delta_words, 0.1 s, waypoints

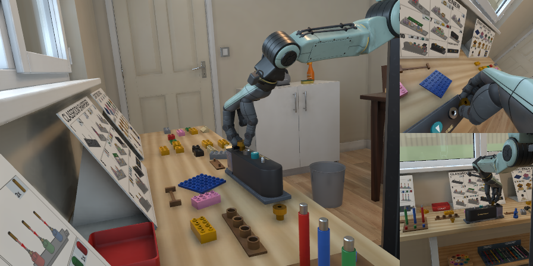R 98 213 843, 1 100 0, -68 0 73, 16, tips 20 38 148, 31 73 149, 8 75 149, -14 52 68. Base. Camera 325, -2 21 98, 100 9 0

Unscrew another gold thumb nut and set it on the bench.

R left 1 away 1 ccw 8 close 15t504533486i497482493m499484493r500500500 B500500500
